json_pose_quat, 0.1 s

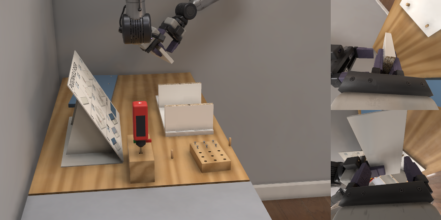R 207 -115 997, 16 67 -73, -14 -71 -69, 82. L 183 -60 978, -19 -64 -74, 26 70 -67, 16. Base. Camera -1131 1452 1477, 61 -71 -36, -76 -65 -1
{"right": {"position": [0.207, -0.115, 0.997], "rotation": [0.367, -0.924, 0.098, -0.050], "gripper": 0.082}, "left": {"position": [0.183, -0.060, 0.978], "rotation": [0.043, -0.160, -0.920, 0.355], "gripper": 0.016}, "base": [0.000, 0.000, 0.000]}

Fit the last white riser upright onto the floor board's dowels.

{"right": {"position": [0.162, -0.116, 0.987], "rotation": [0.283, -0.955, 0.067, -0.052], "gripper": 0.042}, "left": {"position": [0.176, -0.055, 0.969], "rotation": [0.038, -0.281, -0.902, 0.326], "gripper": 0.000}}
